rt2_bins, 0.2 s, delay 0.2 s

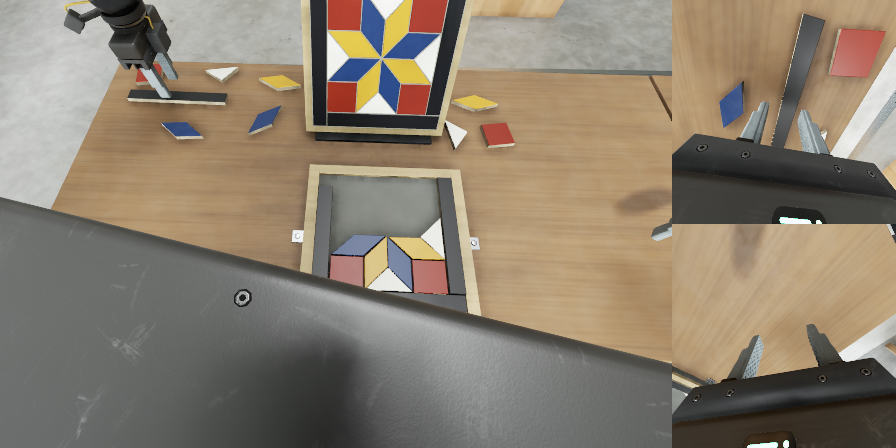R 380 -450 88, 0 1 -100, -39 -92 0, 62. L 529 479 54, 0 -1 -100, 98 19 0, 42. Base. Head 14 66. Camera 108 15 506, 39 10 -91, 24 -97 0

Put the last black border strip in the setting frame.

0 128 128 128 128 128 128 111 128 128 127 128 128 128 135 128 128 128 128 128
